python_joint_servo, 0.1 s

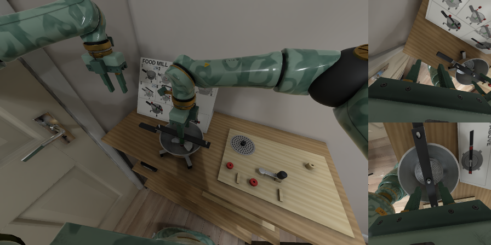R joints 110 2 -102 86 -106 95 -23, 445 55 144, 0 0 -100, 97 -25 0, 43. L joints 116 51 -95 89 144 -123 80, 520 315 247, 0 -1 -100, 0 -100 1, 42. Torso joints 318. Base. Camera 153 12 494, 68 10 -73, 14 -99 0
right.servo_j([1.924, 0.031, -1.779, 1.505, -1.843, 1.664, -0.394])
right.gripper.move(0.043)
left.servo_j([2.030, 0.894, -1.666, 1.545, 2.512, -2.138, 1.398])
left.gripper.move(0.042)
torso.move(0.318)
base.move(0.000, 0.000, 0.000)

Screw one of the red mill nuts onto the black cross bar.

right.servo_j([1.970, 0.160, -1.775, 1.665, -1.830, 1.667, -0.475])
left.servo_j([2.030, 0.892, -1.666, 1.544, 2.512, -2.139, 1.398])
